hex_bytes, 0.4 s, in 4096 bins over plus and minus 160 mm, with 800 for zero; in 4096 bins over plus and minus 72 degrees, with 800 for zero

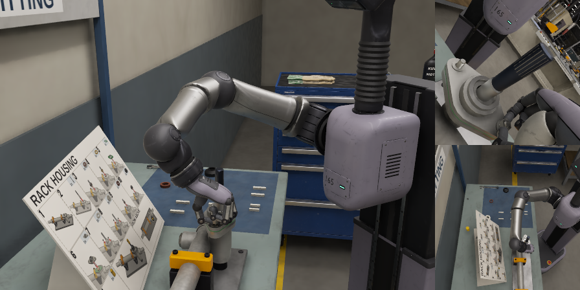R -5 436 806, 0 100 0, 100 0 -7, 1, tips 14 27 90, 16 46 90, 5 37 59, -9 34 52. Base. Camera 572, 0 31 95, 100 1 0

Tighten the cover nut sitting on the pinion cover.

8007E37FD8017F7BE6FFF8098367EF8157CA7EB8028047DB8008017E2800800800
